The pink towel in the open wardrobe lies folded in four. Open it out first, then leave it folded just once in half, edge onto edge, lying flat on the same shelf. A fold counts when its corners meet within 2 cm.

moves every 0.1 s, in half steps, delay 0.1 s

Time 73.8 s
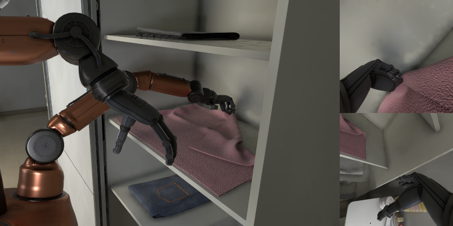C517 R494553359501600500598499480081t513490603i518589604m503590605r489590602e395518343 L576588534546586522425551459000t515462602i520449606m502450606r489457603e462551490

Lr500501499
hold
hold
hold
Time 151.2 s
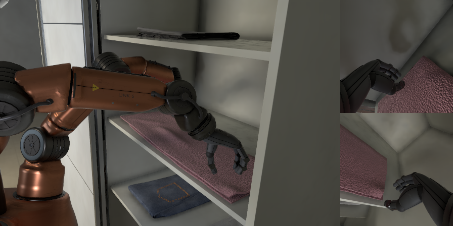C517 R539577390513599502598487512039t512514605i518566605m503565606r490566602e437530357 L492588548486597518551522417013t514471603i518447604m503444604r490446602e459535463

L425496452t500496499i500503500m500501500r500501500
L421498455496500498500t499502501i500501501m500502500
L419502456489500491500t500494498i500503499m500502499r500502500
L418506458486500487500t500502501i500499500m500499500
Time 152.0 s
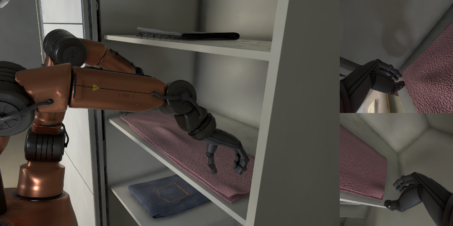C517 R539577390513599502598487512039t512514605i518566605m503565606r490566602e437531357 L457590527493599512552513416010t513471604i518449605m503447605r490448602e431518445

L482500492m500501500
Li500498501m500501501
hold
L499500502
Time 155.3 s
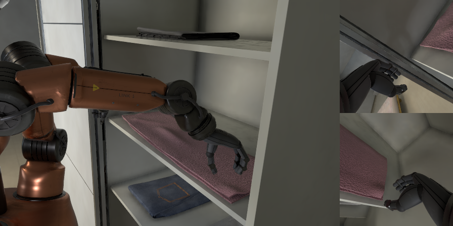C517 R539577390513599502598487512039t512514605i518566605m503565606r490566602e437531357 L437591509477592531538538415026t512480604i518442605m503441605r490441602e420526412

L552494551505496498500t501492498i500504499m500502499r500506500
L562494562506494496500t500495500i500504500m500505500r500504500e573494558
L556494562506494496500t500497500i500504500m500505500r500505500e564496558
L541496557506496496500r500505500e554500552
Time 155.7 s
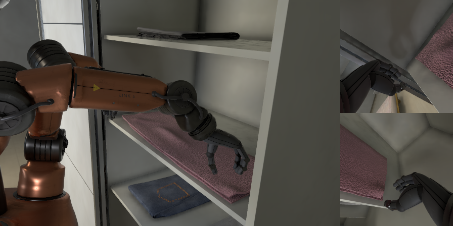C517 R539577390513599502598487512039t512514605i518566605m503565606r490566602e437530357 L448590519478592533541540418016t513475604i518446605m503445605r490446602e431525420

L530500552t500497500i500505500m500505500r500505500
L524502550503498497500t500497500i500505500m500504500
L520504550t500496500m500504500r500503500
L520504550503498497500t500496500i500503500
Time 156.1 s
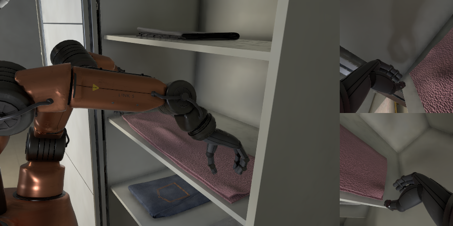C517 R539577390513599502598486512039t512514605i518566605m503565606r490566602e437530357 L454590530479591535544541420008t513472604i518451605m503451605r490451602e441525430

L518502545t500497499i500502499m500501499r500501500
L510500528t501488496i499508497m500504498
L502500510t500497499i500502499m500501499
Lt501491497i500505498m500503499
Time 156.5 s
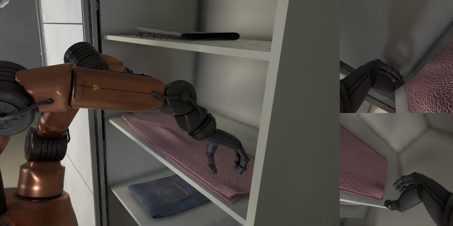C517 R539577390513599502598487512039t512514605i518566605m503565606r490566602e437530357 L457591538479591536545542421000t513465603i517456604m503455604r490453602e447527437

Lt501491497i500505498
L500500500t501492497
L499510502t501500500i500501500m500499501
L497520501t500506502i500497501m500497501
L497524501i500498501m500497501
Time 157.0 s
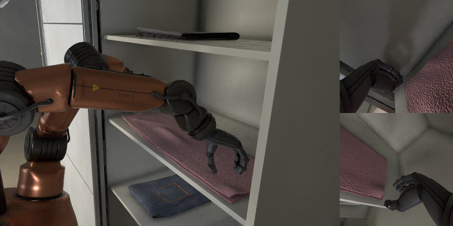C517 R539577390513599502598486512039t512514605i518566605m503565606r490566602e437530357 L457592538479591536545542421000t513463602i518455604m503456604r490453602e448527438

L497522501m500498501
L502512494
L507504488e496500494
L510502482t499503502e494498493
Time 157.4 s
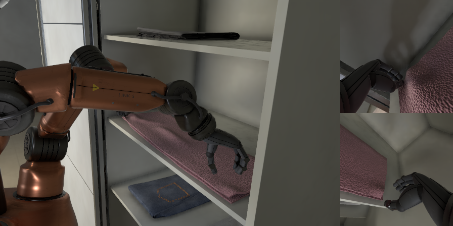C517 R539577390513599502598487512039t512514605i518566605m503565606r490566602e437530357 L457596538479591536545542421000t513466603i518453605m503453605r490453602e451529437

L510502482t499504502e496500489
L511502481t499506502e497500488
L512502483t499507502e496500489
L507500490500500500500t499508502e498500495
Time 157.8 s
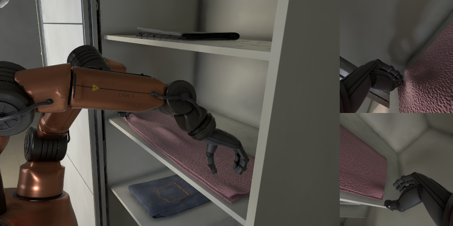C517 R539577390513599502598486512039t512514605i518566605m503565606r490566602e437531357 L458596535479591537545542421000t513464603i518453605m503453605r490453602e450529435

Lt499509502
L501502498t500509502
Lt500509502
L501500498t500509502
L498484499
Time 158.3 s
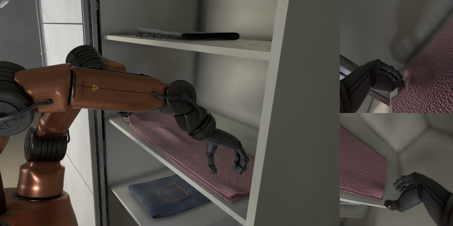C517 R539577390513599502598486512039t512514605i518566605m503565606r490566602e437530357 L460596533479591537545542421000t513466604i518453605m503453605r490453602e449529435

L493470497t500511502i500498500m500498500r500498500
L480470485497502501500t500508501
L468480469t500501499i500496500m500496500r500496500
L457492453497504503500t500497499
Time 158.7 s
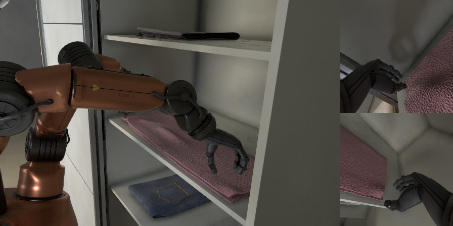C517 R539577390513599502598487512039t512514605i518566605m503565606r490566602e437531357 L457591531479591536544541420013t512477606i518452605m503451605r490451602e445526433

L451498446494504504500t500499499i500495500m500495500r500495500
L447500442494504504500e438490453
L447502442494504504500t500504500i500495500m500495500r500495500e433494453
L447502442494506504500t500503500e431500453
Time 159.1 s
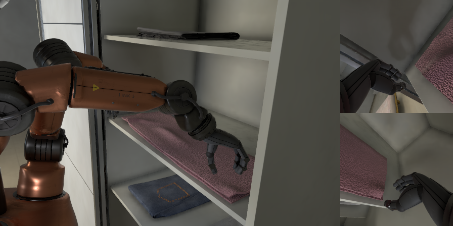C517 R539577390513599502598487512039t512514605i518566605m503565606r490566602e437530357 L446590519478592533540540418016t513475605i518447605m503446605r490446602e434524423

L451502446494504504500e432504455
L469502465e457504473
L488500488497500501500e484502491
Le500498500
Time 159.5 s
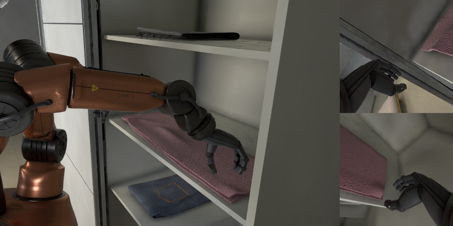C517 R539577390513599502598487512039t512514605i518566605m503565606r490566602e437531357 L438591510477592531538538415021t512478605i518444605m503443605r490443602e421525414

hold
L506500501t500501500i500499500r500499500
L539498502493498495500
L573494503487498490500t500502500i500499500m500499500r500499500
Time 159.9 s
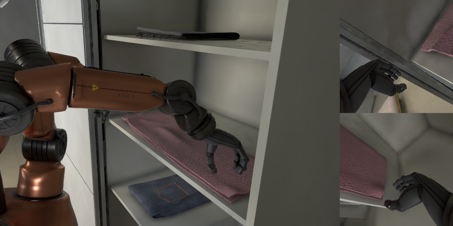C517 R539577390513599502598486512039t512514605i518566605m503565606r490566602e437530357 L439591510478593530538537415022t512478605i518443605m503443605r490442602e421525414

L591492507483496488500i500499500e523478562
L592492505483496488500i500499500m500498500r500499500e525480568
L589494506484496487500e527484564
L585496504484498487500e529490558
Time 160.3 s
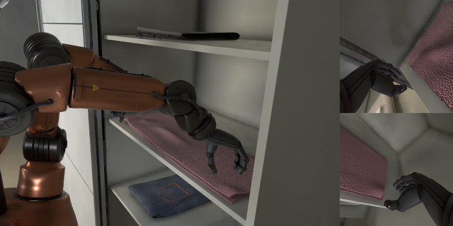C517 R539577390513599502598486512039t512514605i518566605m503565606r490566602e437531357 L459589511485597518543523413025t512479605i518442605m503442605r489441602e426521426

L568502504486498487500e524494550
L549510502487498490500e517496540
L534514502489498491500e512498532
L528518501491500490500e510498528
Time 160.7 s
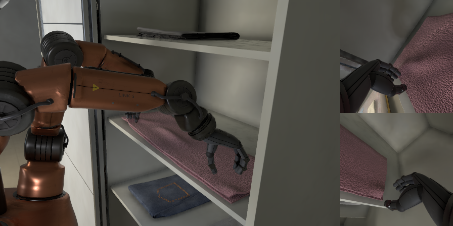C517 R539577390513599502598486512039t512514605i518566605m503565606r490566602e437530357 L473591511493599508546510412025t512479605i518442605m503441605r489441602e431519437

L525518502491500490500e508498527
L523518501491500492500
L515512500493500495500
hold
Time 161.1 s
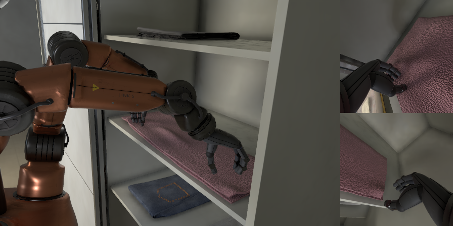C517 R539577390513599502598486512039t512514605i518566605m503565606r490566602e437530357 L478594511499600501547502412025t512479605i518442605m503441605r489441602e433519443

hold
Lt501501500
hold
L502500494
L507500490
L508500486
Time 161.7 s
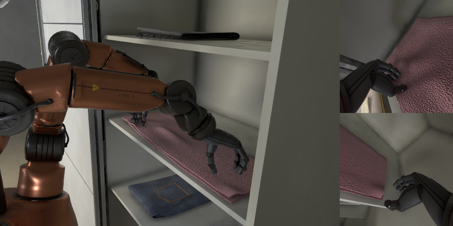C517 R539577390513599502598487512039t512514605i518566605m503565606r490566602e437530357 L478594511500600501546501411026t513480605i518442605m503441605r489441602e433519443

L506500485
L506498485t500502500m500501500
L506498485
hold
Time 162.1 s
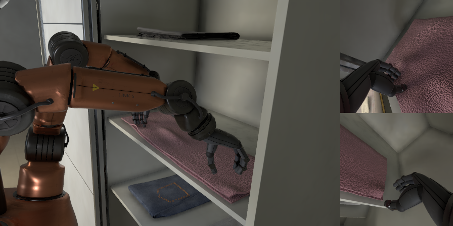C517 R539577390513599502598487512039t512514605i518566605m503565606r490566602e437530357 L480594508500600501547501411026t513480604i518442605m503441605r489441602e434519441

Lt500501500
L500500500t500499500
hold
L500498500
L500484500504500502500m500499500
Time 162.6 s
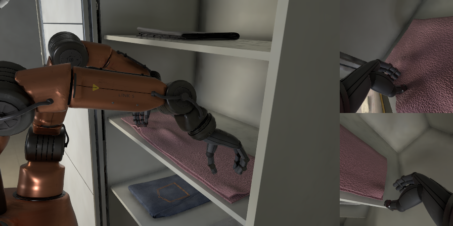C517 R539577390513599502598487512039t512514605i518566605m503565606r490566602e437530357 L481594506500600501546501411026t513480604i518442605m503442605r489441602e434520441

L497470503509500504500t500501500i500499500r500499500
L478472515
L459484528506500502500t500502500i500498500m500498500r500498500
L444494539
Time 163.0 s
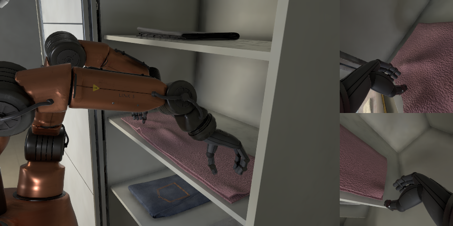C517 R539577390513599502598487512039t512514605i518566605m503565606r490566602e437530357 L479590508498600505546506412027t513480604i518441605m503441605r489440602e433519439

L438498543t500502500i500497500m500498500r500498500
L434500546t500502500r500498500e472490514
L436500546t500503500i500498500m500498500r500497500e474490515
L434502546r500498500
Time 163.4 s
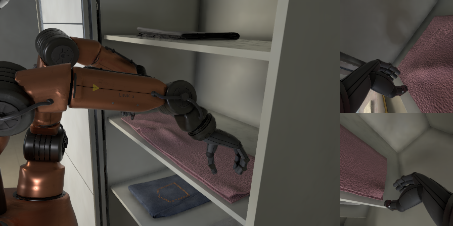C517 R539577390513599502598487512039t512514605i518566605m503565606r490566602e437530357 L466589517497600506546507412031t513482604i518438605m503439605r489438602e427517440

L439502541
L463500525
L487498510
hold
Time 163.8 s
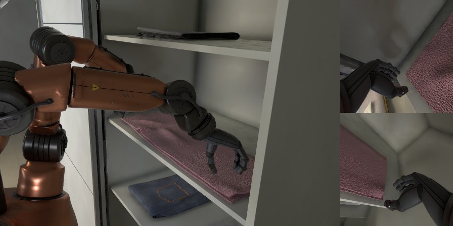C517 R539577390513599502598487512039t512514605i518566605m503565606r490566602e437530357 L455590525497600506546507412035t512485604i518437605m503437605r489436602e424516442

hold
L508506517489494495500t500499500m500501500r500502500
L515512531479490489500t501493499i500503499m500502499r500503500
L517518531479490489500t500497500i500503500m500503500
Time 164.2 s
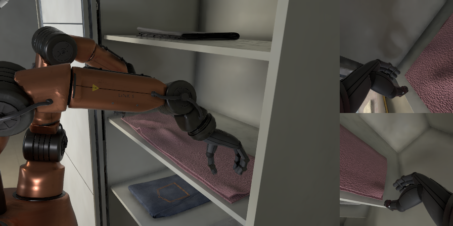C517 R539577390513599502598486512039t512514605i518566605m503565606r490566602e437530357 L456590527499600501549501413034t512484604i518437605m503438605r489437602e424516445

L513518521484492491500t501490498i499506499m500503499
L505518509492496494500t500501500i500499500m500499500
L501518503i500499500m500500501e494500519
L500512500t499504501i500498501m500500501e495500511
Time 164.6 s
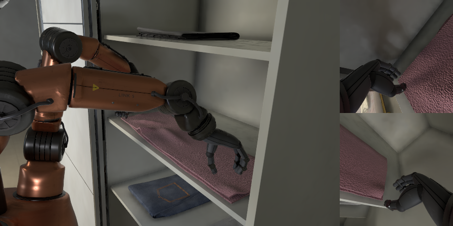C517 R539577390513599502598487512039t512514605i518566605m503565606r490566602e437530357 L458594531505599491552490415026t513478604i518441605m503439605r489439602e424516456

Lm500501500e498500504
hold
hold
Li500501500r500504500
Lt501492499i500505499m500502500r500507500
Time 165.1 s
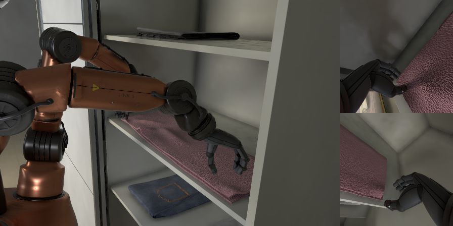C517 R539577390513599502598487512039t512514605i518566605m503565606r490566602e437530357 L458596531506599491552490415028t513481604i518440606m503440605r489439602e423516458

Lt500498500i500503500m500503500r500502500
Lt501489498i500507499m500503499r500504500
Lt501482494i500511497m500506498r500503500
Lt503472488i499517494m500509497r500504500
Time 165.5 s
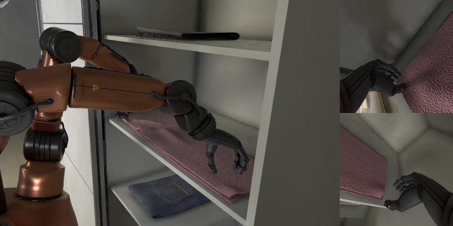C517 R539577390513599502598487512039t512514605i518566605m503565606r490566602e437530357 L458596531506599491552490415017t513474603i518445605m503443605r489445602e423516458

Lt503476489i499515495m500508498r500503500
Lt502483492m500507498r500503500
L500500500498500499500t502482491i500513495r500503500
Lt503481490i500514495m501507498r500504500
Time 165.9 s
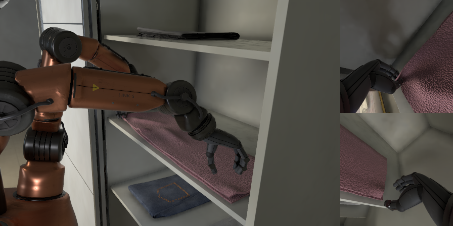C517 R539577390513599502598487512039t512514605i518566605m503565606r490566602e437530357 L458595531506599491552490415001t513464601i517451604m503449603r489449602e423516458

hold
Lt503480490i500515495m501507498r500503500
Li500515494m500508497
Lt503479489i500516494r500502500
Lt502478488i499516493r500502500
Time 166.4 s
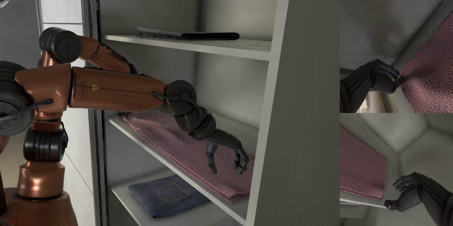C517 R539577390513599502598487512039t512514605i518566605m503565606r490566602e437530357 L458595531506599491552489415000t514464601i518452604m504450604r489453602e423516458

L500502500m500509496
L503494499507500503500t501477488r500502500
L505478493519500512500i499516493
L511468490527500518500
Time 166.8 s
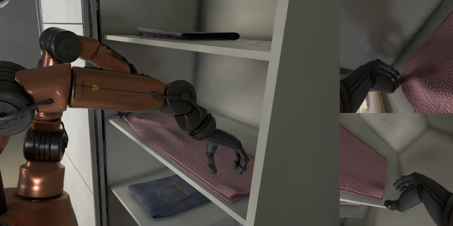C517 R539577390513599502598487512039t512514605i518566605m503565606r490566602e437530357 L458595531505600493552491415000t514464602i517452604m503451604r489455602e423516457

L517464486530502517500i500518493m501508497
L518466484530502517500t503478488i501518492m501508497r500501500
L519466482530502517500i499518492
L519466482530504517500t502477487i498518492m501509496r500501500
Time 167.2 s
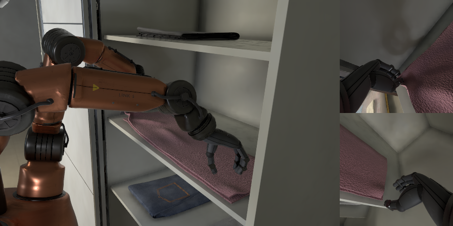C517 R539577390513599502598486512039t512514605i518566605m503565606r490566602e437530357 L461588528492599513551515415000t515463602i519453605m503452604r489456602e430518446

L521466483530504517500e529520447
L515474485522502514500t503477487
Lr500501500
hold
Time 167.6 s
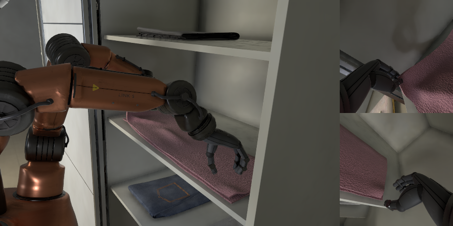C517 R539577390513599502598487512039t512514605i518566605m503565606r490566602e437530357 L465581525481593533546538420000t513463602i515452605m503453605r489457602e436521435

L499500502
hold
R509506508499500502500 L496508505
R525520524499500506500 L486522511
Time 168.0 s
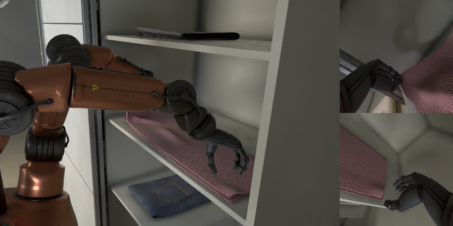C517 R539577390513599502598487512039t512514605i518566605m503565606r490566602e437530357 L465581525481592534546539420000t513463602i515452605m503453605r489458602e436522435

R536530538499500508500 L481534518498500499500
R541534542499500508500 L481538518
R539532541499500508500 L483534514497500497500
R538532538499500508500 L487530510
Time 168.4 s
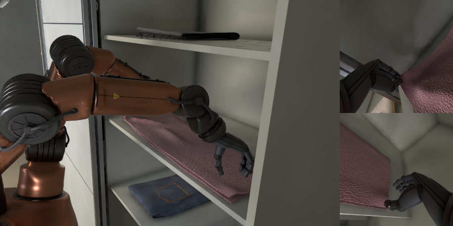C517 R546583397508600501599492512039t512514605i518566605m503565606r490566602e446538363 L462587529481593533546538420000t513463602i515452605m503453605r489458602e439522436

R531530533499500506500 L493526506498500499500
R521526522 L498520499
R511522509 L501514492498500499500
R506520502500500500500 L506508485
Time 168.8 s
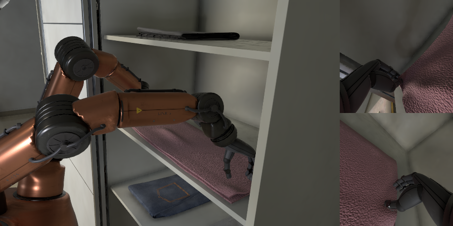C517 R552589404503600501599497512039t512514605i518566605m503565606r490566602e454548371 L460593530482593532546536419000t513463602i515452605m503453605r489458602e441523437

R502522501 L508508486
R502522501 L507512490e503502499
R500516500 L502510494e503502503
L501506498e501500503
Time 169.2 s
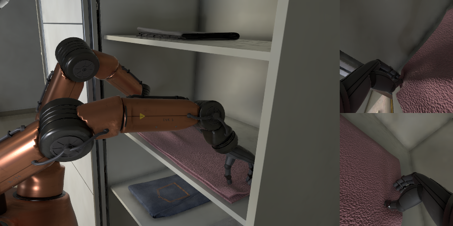C517 R553594404503600501599497512040t512513605i518566605m503565606r490566602e455549371 L462595527482593531546536419000t513463602i515452605m503453605r489458602e441524437

Rt501500500
hold
hold
Rm500500499 L494502508
L489502515
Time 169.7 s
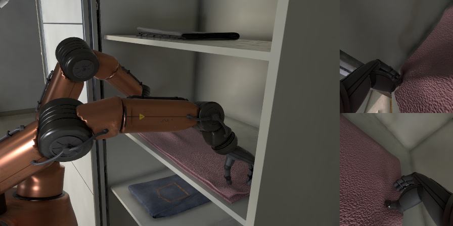C517 R553594404504600501599496512040t512513604i518566605m503565605r490566602e455549371 L462596527483593531547536419000t513463602i515452605m503453605r489458602e442524437

Ri500499500m500501500 L487502520
L486502522
L484502521
Rt501499500 L485502520
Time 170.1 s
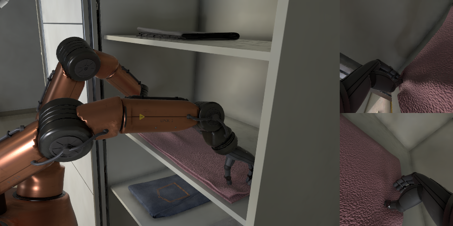C517 R553594404503600501599496512040t512513604i518566605m504566605r490566602e455549371 L459596530483593531546536419000t513463602i515452605m503453605r489458602e442523439

L487502520
L487502520
L489502515t503476487
hold
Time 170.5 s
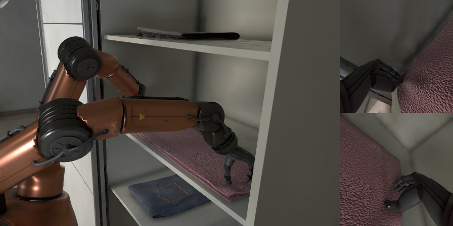C517 R553594404503600501599496512040t513513604i518565605m504565605r490566602e455549371 L457596534483594531546535419000t513463602i515452605m503453605r489458602e442523441

hold
hold
Rt499500501 L501502498
L503502493i502519491m501509495
Rt498501500m499500501 L507502488
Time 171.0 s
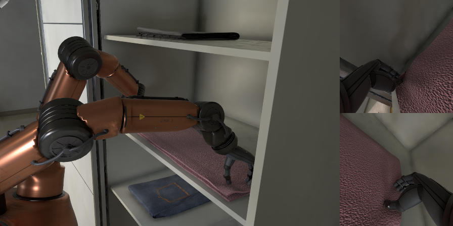C517 R553594404503600501599496512040t514513605i518565605m503565605r490566602e455549371 L456596534483594531546535419000t513462602i515452605m503453605r489458602e442523441

R500506500 L507500488
R500496500 L505498493t502483492i501515494m500507497r500499500
R500482500 L502496501t500498499i502505498m500501499r500494500
R496472498i500500499m500501500 L498496506t499508502i502499500m500497500r500491500
